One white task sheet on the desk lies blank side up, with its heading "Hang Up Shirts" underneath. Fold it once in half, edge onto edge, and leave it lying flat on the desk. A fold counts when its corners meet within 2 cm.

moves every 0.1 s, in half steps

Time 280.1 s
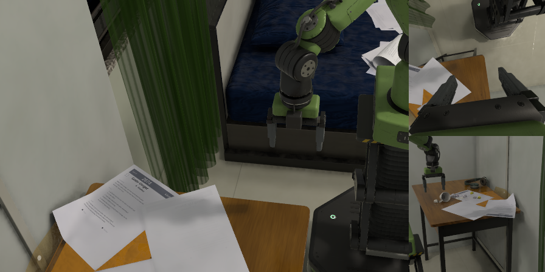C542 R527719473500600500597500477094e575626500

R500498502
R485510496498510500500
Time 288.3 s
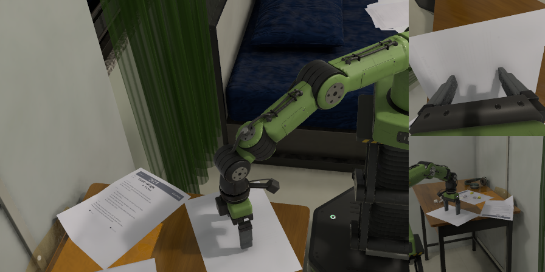C542 R490768453500600500528500404094e542684484

R503510504
R503510504
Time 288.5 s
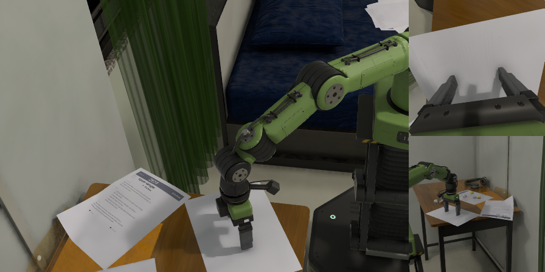C542 R490770453500600500528500404094e542685484

R502508502
R502506502
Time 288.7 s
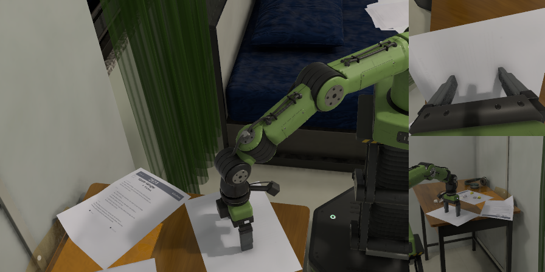C542 R490771454500600500528500404094e542685484

R502506500
R502506502500502500500
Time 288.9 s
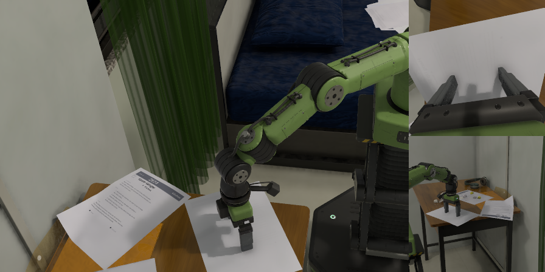C542 R490771454500600500528500404094e541686484

R502498502500500500500
hold
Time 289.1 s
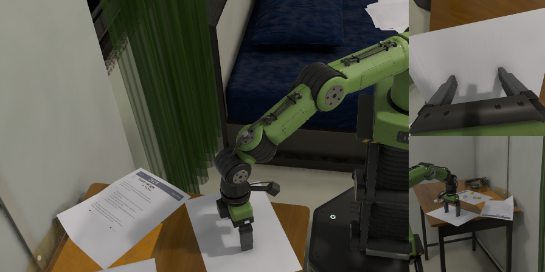C542 R490771454500600500528500404094e541686484

hold
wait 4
R502502502500502500500
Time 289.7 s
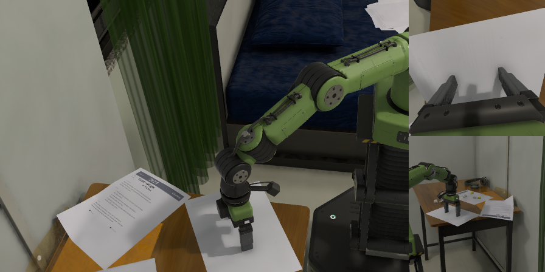C542 R490771454500600500528500404094e541685484

R502504502500502500495
hold
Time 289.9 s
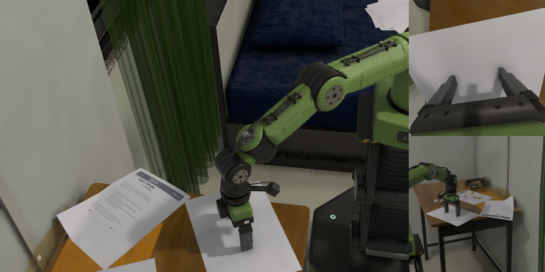C542 R490771454500600500527500404093e541686484

hold
hold
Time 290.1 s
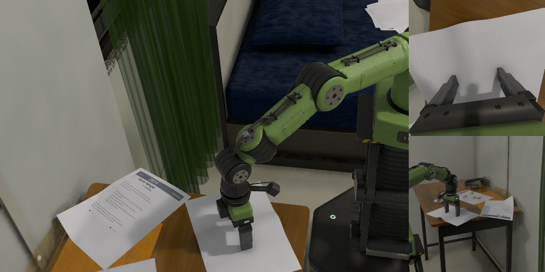C542 R490771454500600500527500404089e541686484

R502506502500500500497
hold
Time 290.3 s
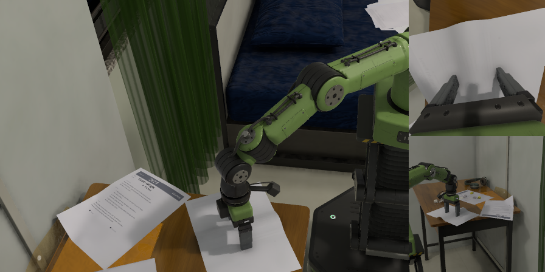C542 R490771454500600500527500404086e541686484

R502506502500500500494
hold
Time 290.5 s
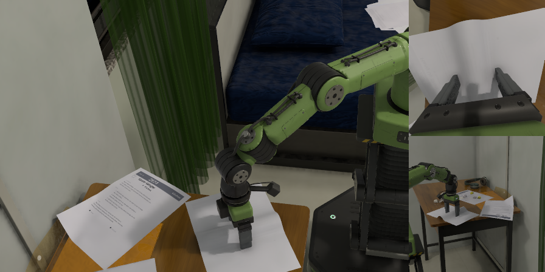C542 R490771453500600500527500404081e541686484

R502504502
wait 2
R502504502500500500493
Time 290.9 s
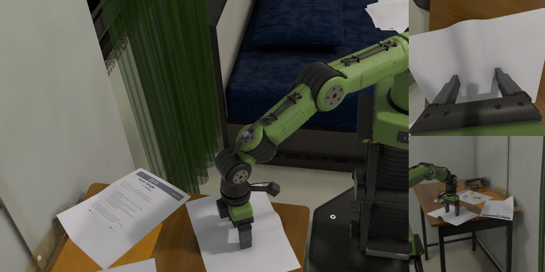C542 R490771453500600500527500404075e541686484

hold
hold
hold
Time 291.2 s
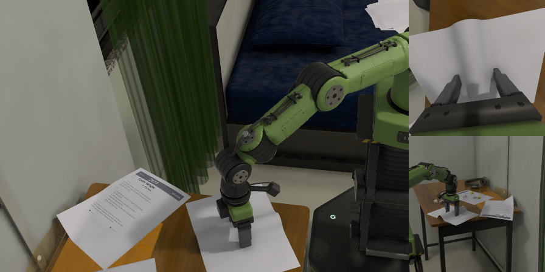C542 R490771453500600500527500404074e542686484

R502504502500500500490
R502506502500500500490
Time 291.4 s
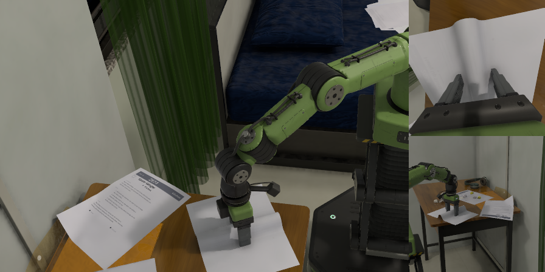C542 R490771453500600500527500404064e542686484

R502504502500500500503
hold
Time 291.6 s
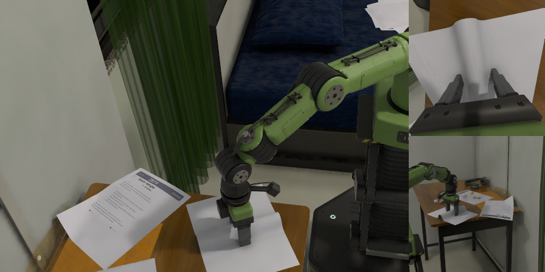C542 R490771453500600500527500404065e542686484

R502504502500500500490
R502504502500500500490
hold
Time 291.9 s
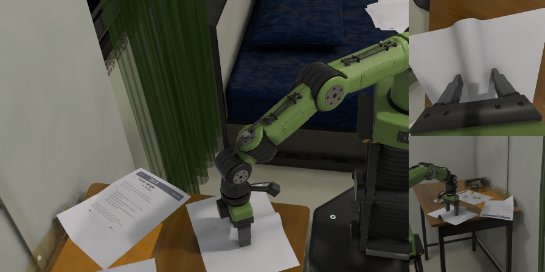C542 R490771453500600500527500404067e542686484

hold
hold
